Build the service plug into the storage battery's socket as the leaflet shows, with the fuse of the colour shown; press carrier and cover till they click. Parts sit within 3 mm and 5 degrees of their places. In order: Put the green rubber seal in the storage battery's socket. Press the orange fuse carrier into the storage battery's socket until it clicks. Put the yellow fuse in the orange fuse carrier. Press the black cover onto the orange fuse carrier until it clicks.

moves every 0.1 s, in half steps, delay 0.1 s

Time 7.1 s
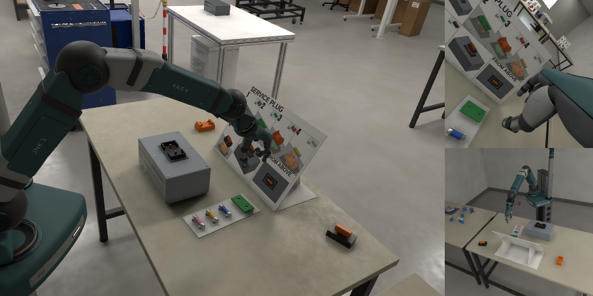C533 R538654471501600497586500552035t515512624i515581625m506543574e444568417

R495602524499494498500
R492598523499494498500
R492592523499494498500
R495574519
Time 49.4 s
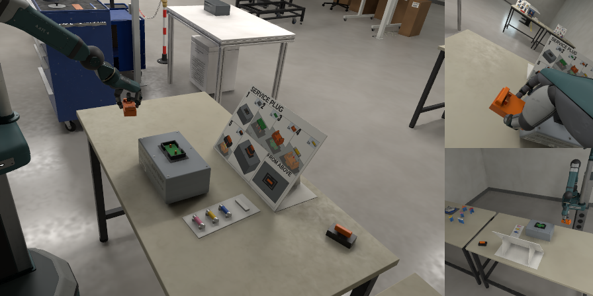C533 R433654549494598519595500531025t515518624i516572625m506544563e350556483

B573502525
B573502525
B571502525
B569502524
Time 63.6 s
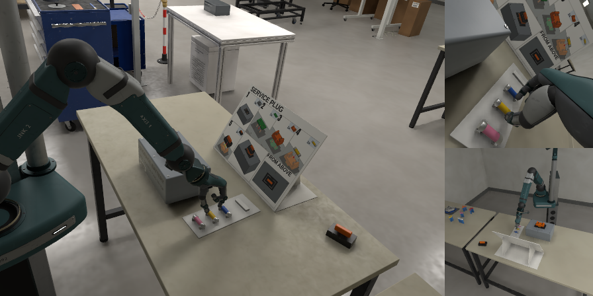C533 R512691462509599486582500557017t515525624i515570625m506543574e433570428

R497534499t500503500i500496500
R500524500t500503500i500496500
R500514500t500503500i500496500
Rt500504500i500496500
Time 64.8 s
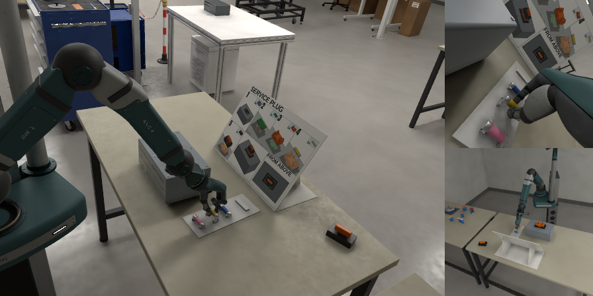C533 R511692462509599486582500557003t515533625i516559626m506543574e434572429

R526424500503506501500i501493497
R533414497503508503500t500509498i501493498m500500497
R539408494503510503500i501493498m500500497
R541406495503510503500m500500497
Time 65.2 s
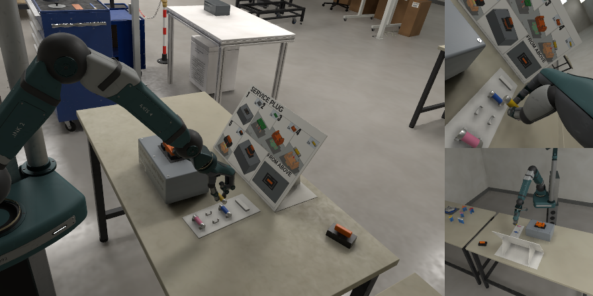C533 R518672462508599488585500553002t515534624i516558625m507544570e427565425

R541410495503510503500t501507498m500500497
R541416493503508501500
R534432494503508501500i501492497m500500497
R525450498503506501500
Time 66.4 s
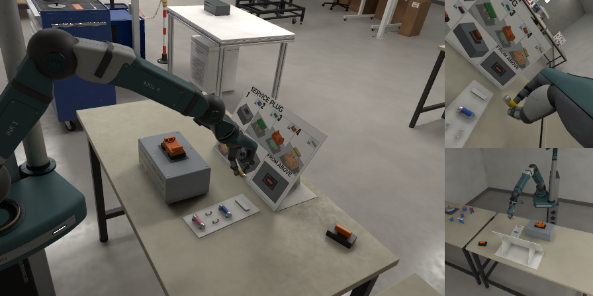C533 R526652463505599491589500546002t515534624i516558625m507545563e423563425

B457500509
B447499510
B441499512
B437499512
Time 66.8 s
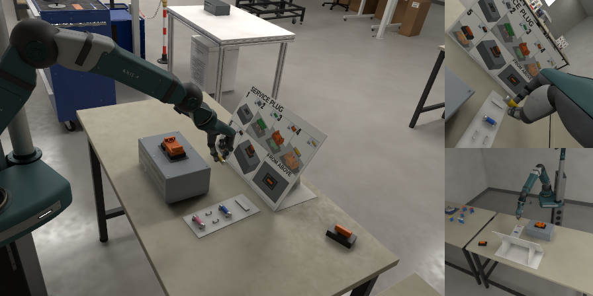C533 R511652479505599491587500549002t515534624i516558625m507545563e411563436

B435499512
B438499512
B443499511
B450500509
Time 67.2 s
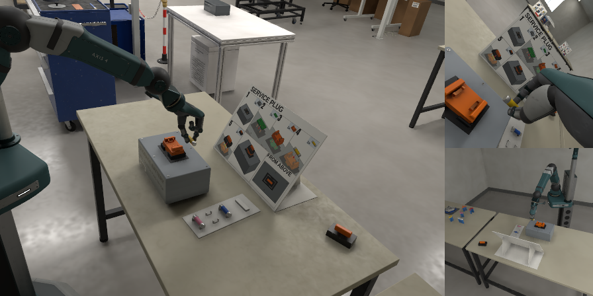C533 R484652504506599491585500552002t515534624i516558625m507545563e385563458

B460500507
B472500506
B486500504
hold
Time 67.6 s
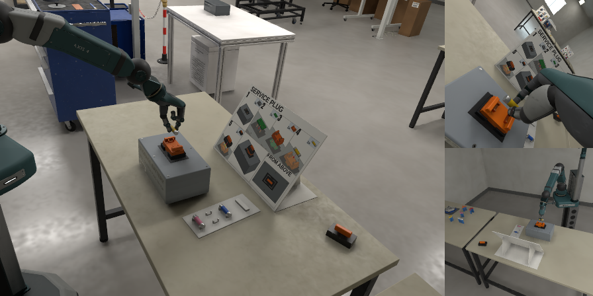C533 R473651514506599491584500554002t515534624i516558625m507545563e374563467

hold
hold
hold
hold
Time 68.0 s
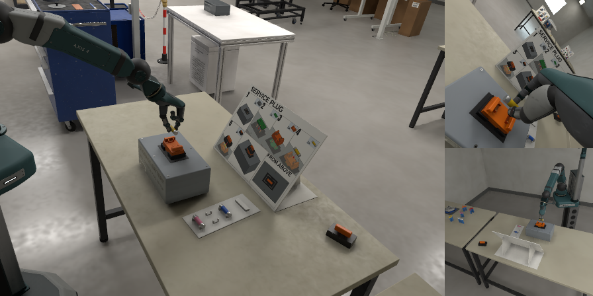C533 R473652514506599491584500554002t515534624i516558625m507545563e374563467

hold
R504514494503506501500
R505528487506510504500
R507532486506512504500
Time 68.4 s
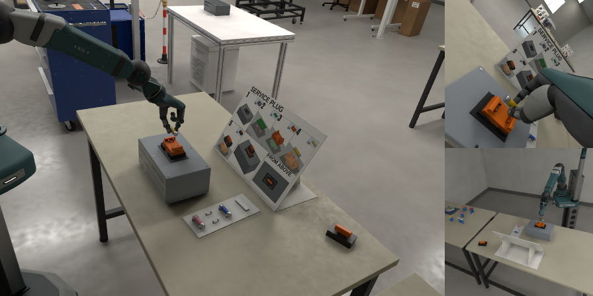C533 R474655513504600493586500550002t515534624i516558625m507545563e376564467

R505526487504510505500
R501514493
hold
hold
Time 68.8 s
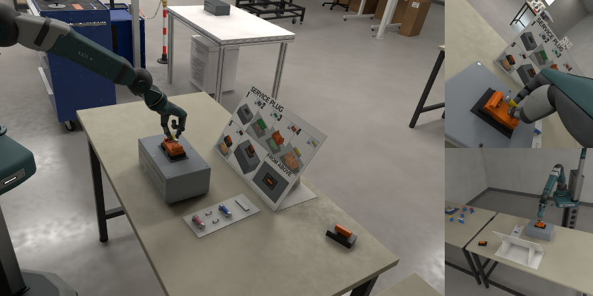C533 R475658511502600494588501547002t515534624i516558625m507545563e377565467

hold
R501500497499500498500
R501502497
R500506500499498498500
R500510500
R500512500
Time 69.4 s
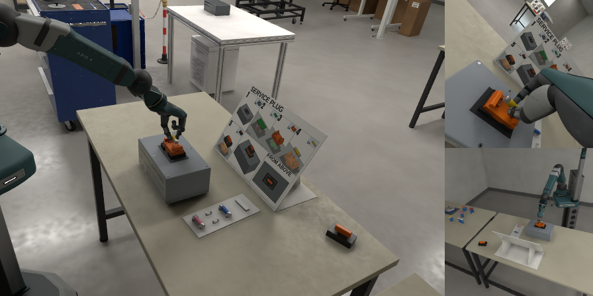C533 R475659511503600494588500547002t515534624i516558625m507545563e378566467

R500510500
R500510500
R500508500
hold
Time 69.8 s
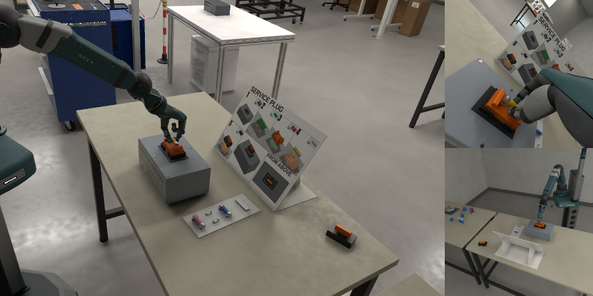C533 R475662511503600494588500548002t515534624i516558625m507545563e379566467

hold
hold
Rt501504499i501496499
Rt501500500i500499500
R500496500t500498500i500502500
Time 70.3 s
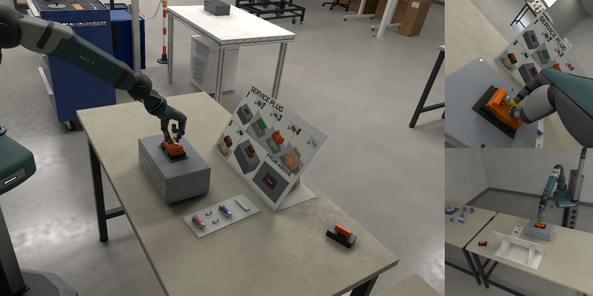C533 R475662511503600494588500548003t515534624i516558626m507545563e379566467

R500492500t499496500i499504500
R499478498t499490500i499511500m500500502
R505464496t500489500i500513500m500500504
R526462489497498497500t500492500i500509500m500499504
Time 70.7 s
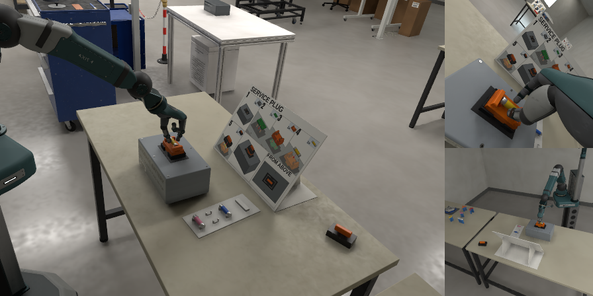C533 R475658511503600494588500547013t515527625i515566626m507545564e377565466

R551472482492494492500m500499507
R572490476489490489500m499499507
R583506471486486488500
R584518468486486487500m500500503
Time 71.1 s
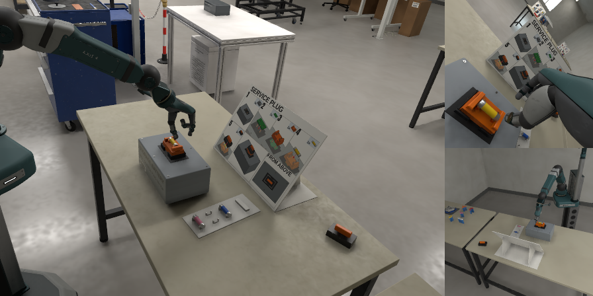C533 R487654507509599488585498552021t515522624i515572626m506543572e384570466

R575526472486488488500m500500502
R556532478490492491500
R533536486495496493500
R515522494498498496500
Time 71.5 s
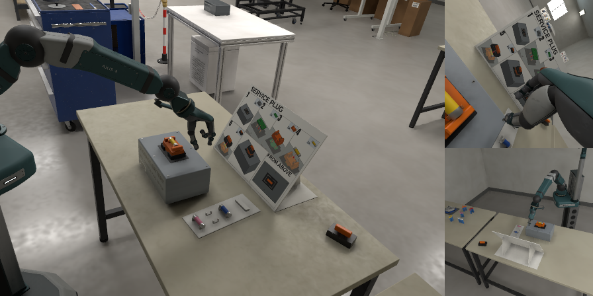C533 R502660502517597480581498559021t515521624i515572626m506543574e393579467

R503508497
hold
hold
hold
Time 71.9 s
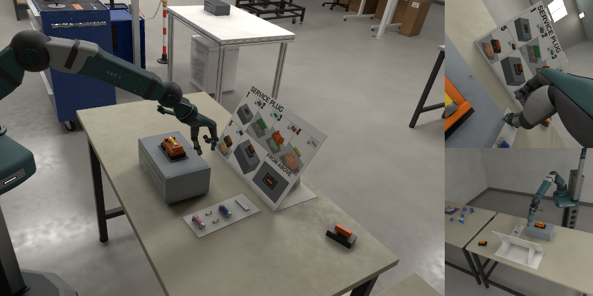C533 R503662501518596480580497559021t515521624i515572626m506543574e393579467

B505500501
B513500502
R504500498 B524500503
R504502498500500500500 B533500504
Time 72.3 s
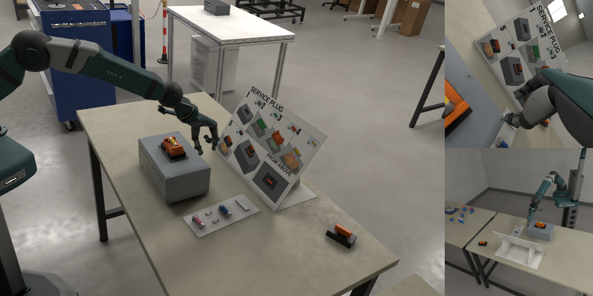C533 R504662500518596480580497560021t515521624i515572626m506543574e395579465

B542500506
B550500508
B556500508
B562501509
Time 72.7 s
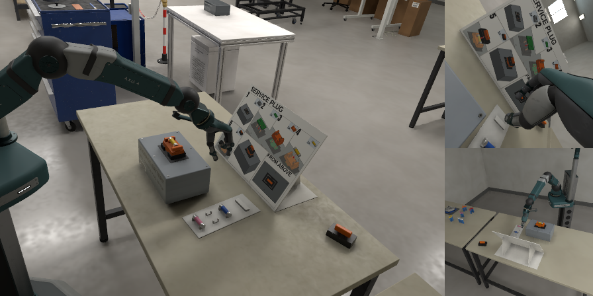C533 R520662492519596480579497561021t515521624i515572626m506543574e414579454

B566501510
B568501510
B569501509
B570501509
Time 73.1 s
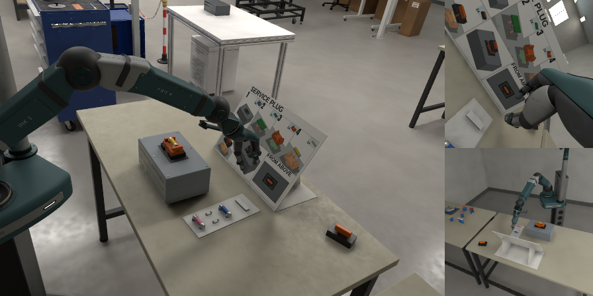C533 R542662482519596481577497564021t515521624i515572626m506543574e438579440

B568500509
B565500509
B560501510
B553501509
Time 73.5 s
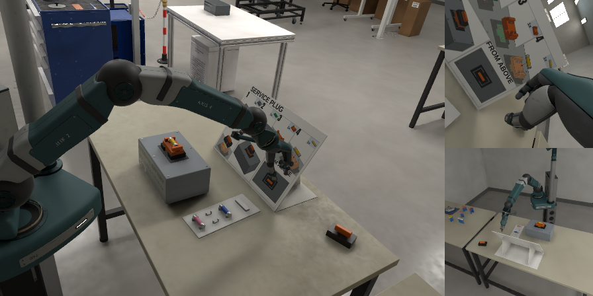C533 R565662472520596482575497566021t515521624i515572626m506543574e462579428

B547500506
B539500504
B530500504
B520500503
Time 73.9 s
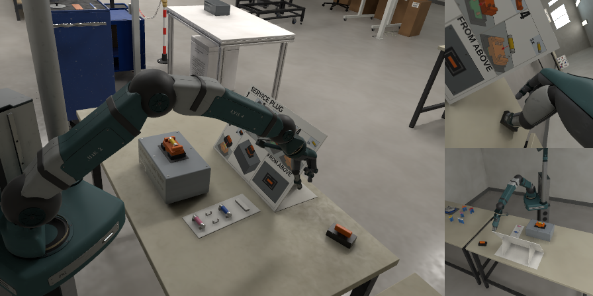C533 R579662466520596482574497567021t515521624i515572626m506543574e474579422

B510500502
hold
hold
hold
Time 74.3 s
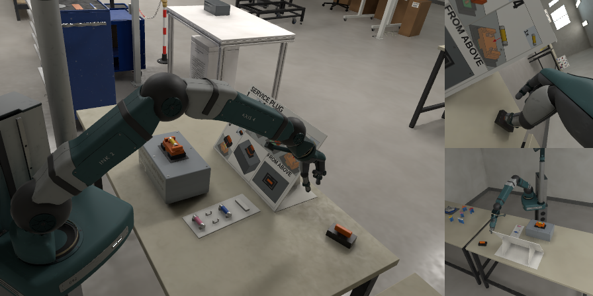C533 R583662465520596482574497567021t515521624i515572626m506543574e478579419

hold
hold
hold
R523516488497498497500
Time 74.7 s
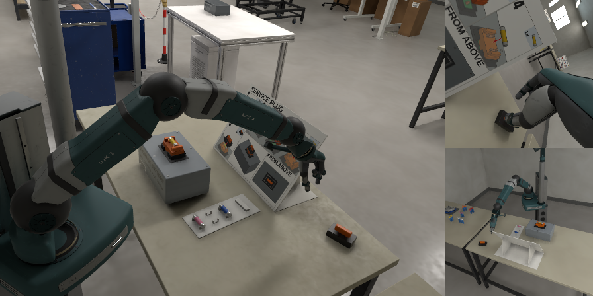C533 R583662465520596482574497567021t515521624i515572626m506543574e478579419

R548534475492494492500
R568552466489492489500
R576556465486490488500
R580558464486490487500
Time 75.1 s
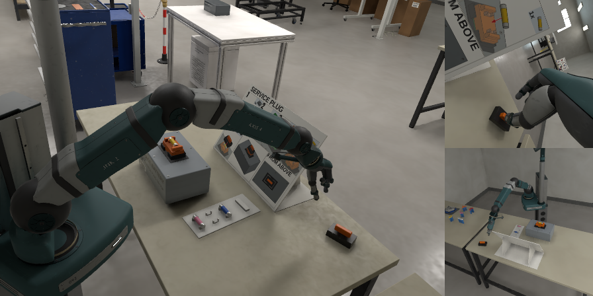C533 R594670460526594477571498571021t515521624i515572626m506543574e487590419

R578558464486490488500
R564550471487492490500
R545538478492494491500
R525520487495496493500
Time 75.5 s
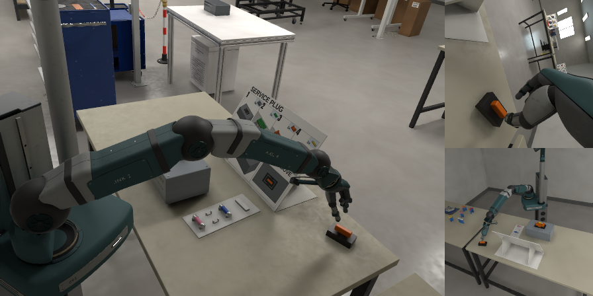C533 R609681453534589470566500575021t515521624i515572626m506543574e496607418

hold
hold
hold
R499514498t500505500i500494500
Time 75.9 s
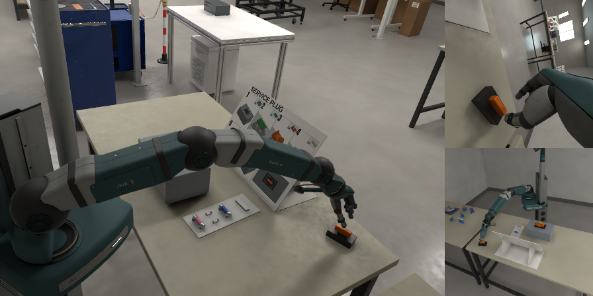C533 R611682452536588469565500576021t515521624i515572626m506543574e496608418

R500528496
R499538498t500505500i500494500
R500536500t500505500i500493500
R497530499t500504500i500494500
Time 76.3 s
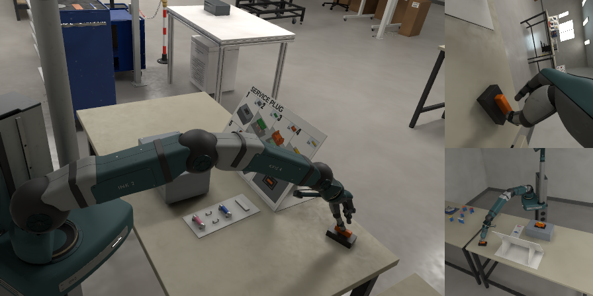C533 R611689451536588469565500576013t515526624i515566626m506543574e497612418

R499524498t500504500i500493500
Rt500504500i501493500
R500504500t500505500i501493500
Rt500505500i501493500
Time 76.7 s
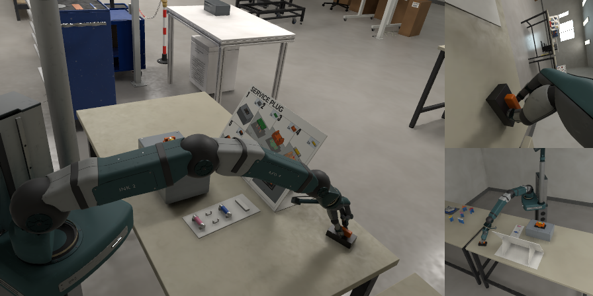C533 R611693451536588469565500576005t515531625i516559626m506543574e498613418

Rt500502499i500495498
Rt500506498i501492497m500500498
R499498498t501509497i502489496m500500497
R499482498t501507498i501494498m500500497
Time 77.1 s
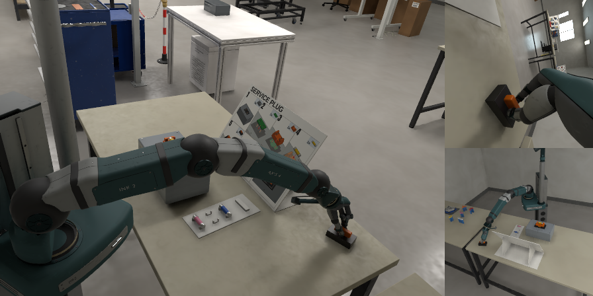C533 R611693451536588469565500576004t515531625i516556626m506543573e498613418

R500462500t501505498i501495498m500500497
R499442507t501505499m500500497
R495428513503500501500m500500497
R488416523m500500497
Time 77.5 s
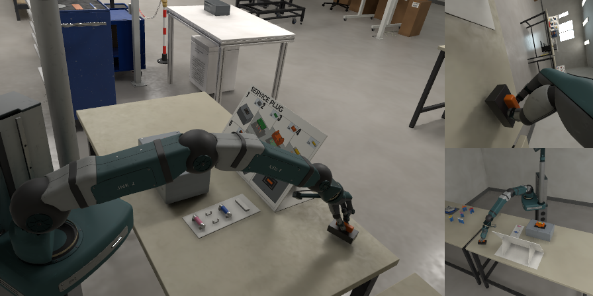C533 R611684452536588470565500576004t515531624i516556626m506544570e496607418

R480408530502498504500
R478402535502498504500
R477402538502498504500
R476408536502498504500
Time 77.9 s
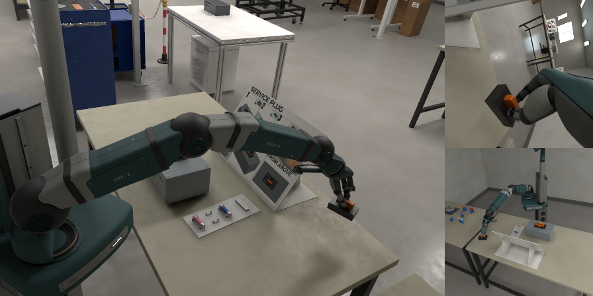C533 R607664459535589472564500577004t515531625i516556626m506544567e491598420

R478414535502498504500
R481428532502498504500
R487448525
R495470513
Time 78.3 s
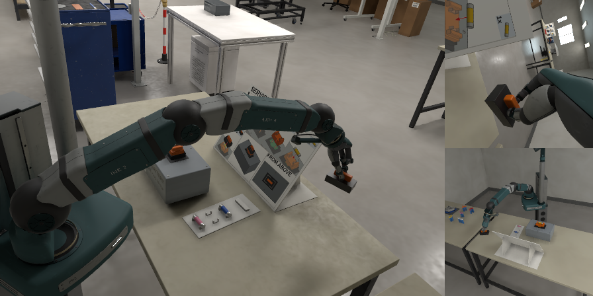C533 R603648465533591473562500578004t515531625i516556626m506544567e489594422

R498490505500500500500
hold
hold
hold
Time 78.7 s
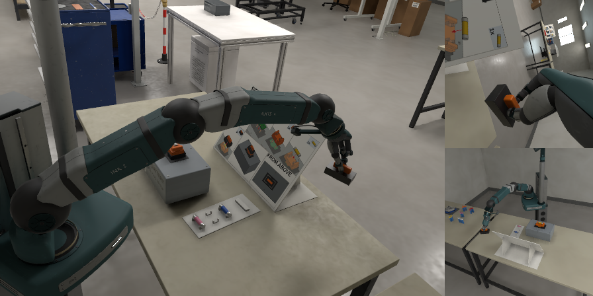C533 R602645467533591474562500578004t515531625i516556626m506544567e488594422

B497500499
B491500497
B484500495
B478500493
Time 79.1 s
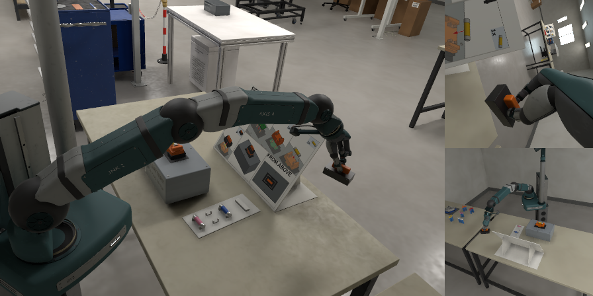C533 R600645467532591474563500578004t515531625i516556626m506544567e485594423

B472500491
B466500489
B460501487
B455501485
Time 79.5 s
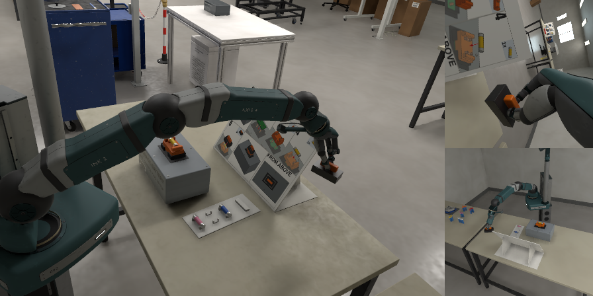C533 R590645468532591473565500576004t515531625i516556626m506544567e474594428

B450501485
B445501484
B440501482
B437501481
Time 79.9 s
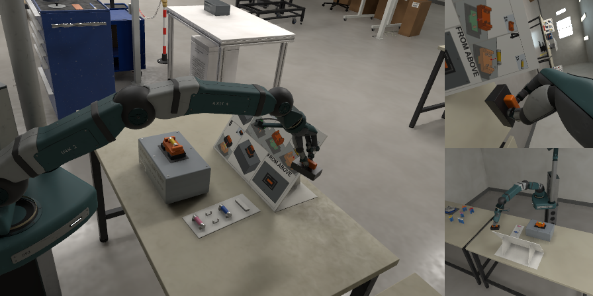C533 R573645471530591471569500572004t515531625i516556626m506544567e455594436

B434501479
R501500497 B431501478
B428502477
B427502477
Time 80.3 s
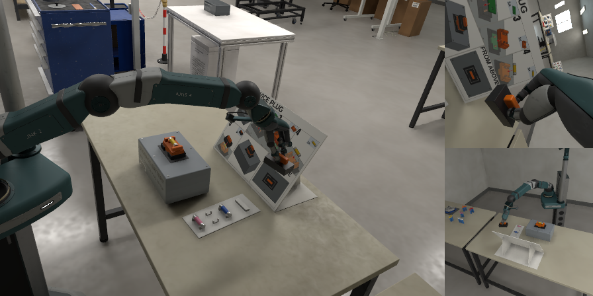C533 R552645475528591469574500568004t515531625i516556626m506544567e432594448

B426502478
B426501479
B426502478
B426502476
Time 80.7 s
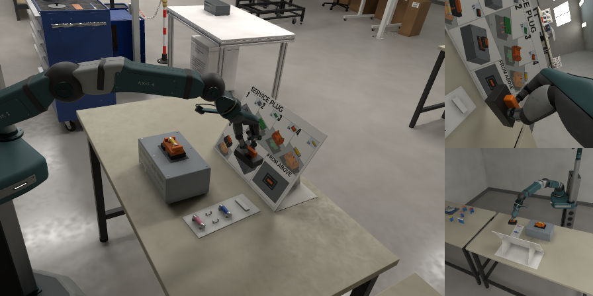C533 R532645481526591468577500563004t515531625i516556626m506544567e414594459

B428502478
B430501480
B432501480
Rt501506498i500496499 B435501479
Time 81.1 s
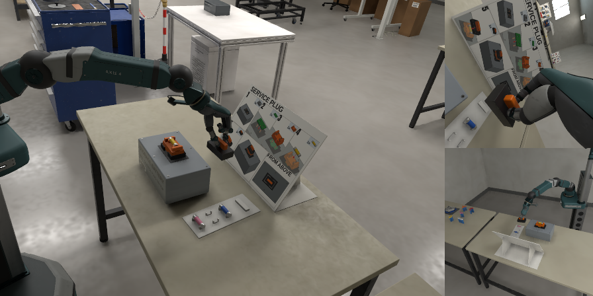C533 R509645489524591466582500557004t515531625i516556626m506544567e386594479

B439501480
B443501482
R501500502 B447501483
B452501485
